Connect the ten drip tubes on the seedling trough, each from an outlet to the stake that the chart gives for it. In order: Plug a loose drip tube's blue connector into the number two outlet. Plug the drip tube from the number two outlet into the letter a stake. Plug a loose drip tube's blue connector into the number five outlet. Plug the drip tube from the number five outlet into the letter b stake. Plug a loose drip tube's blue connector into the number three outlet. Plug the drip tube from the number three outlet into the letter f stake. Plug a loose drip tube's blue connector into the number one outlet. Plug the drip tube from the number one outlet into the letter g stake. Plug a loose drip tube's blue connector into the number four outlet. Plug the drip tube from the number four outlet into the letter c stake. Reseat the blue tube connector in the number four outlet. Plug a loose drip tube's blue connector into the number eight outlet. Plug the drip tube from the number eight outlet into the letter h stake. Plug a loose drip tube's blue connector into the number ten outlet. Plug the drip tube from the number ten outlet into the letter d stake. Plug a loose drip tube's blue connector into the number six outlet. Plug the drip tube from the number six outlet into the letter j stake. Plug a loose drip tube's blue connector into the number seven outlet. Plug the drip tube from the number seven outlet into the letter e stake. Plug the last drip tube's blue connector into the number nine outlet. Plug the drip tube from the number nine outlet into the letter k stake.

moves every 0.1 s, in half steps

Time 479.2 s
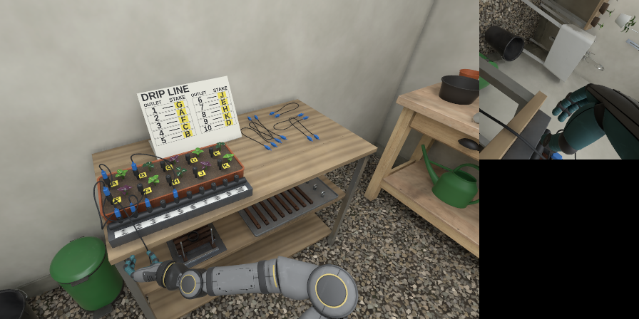C539 R429668347454527584412501452030t513518604i518561605m504561606e546625305

R501562502e500562500
R501562502e500562500
R501562502e500562500
R500560500e499560498
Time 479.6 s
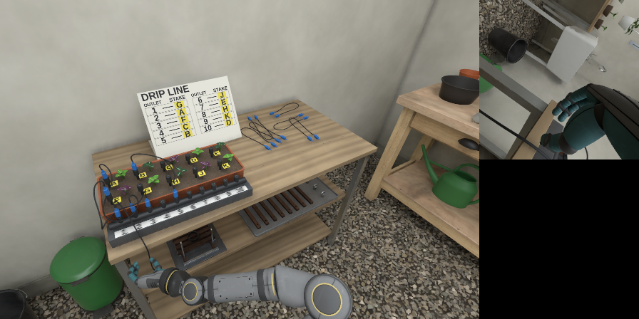C539 R429679347454527584412501452030t513518604i518561605m504561606e546635305

R500560500e499562498
R500564500e500564500
R500564500e500564500
R501564502e500564500
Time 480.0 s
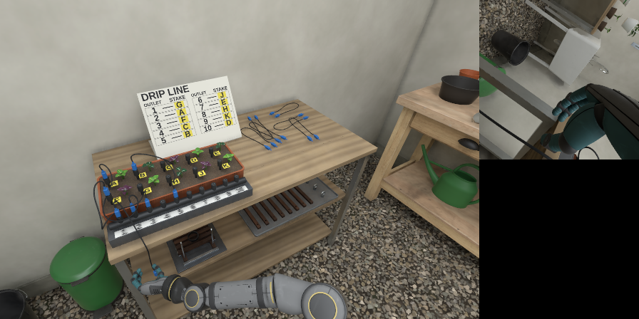C539 R429688347454527584412501452030t513518604i518561605m504561606e546644305

R500564500e500564500
R501564502e500564500
R500562500e500564500
R500560500e500562500
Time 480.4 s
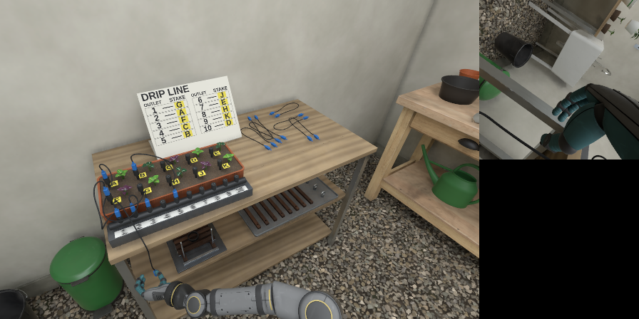C539 R429698347454527584412501452030t513518604i518561605m504561606e546654305

R500558500e500560500
R500558500e500558500
R501552502e501554496
R501542502e500546492
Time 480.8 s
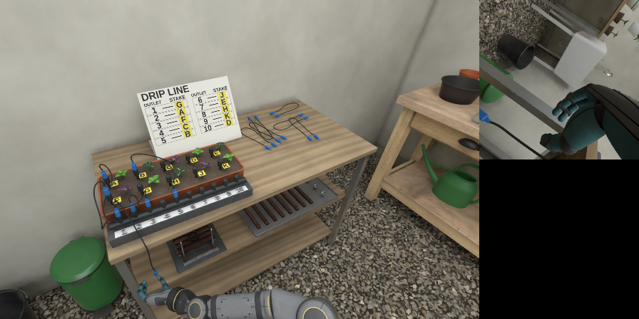C539 R429706347454527584412501452030t513518604i518561605m504561606e546663305

R501528502
hold
hold
hold
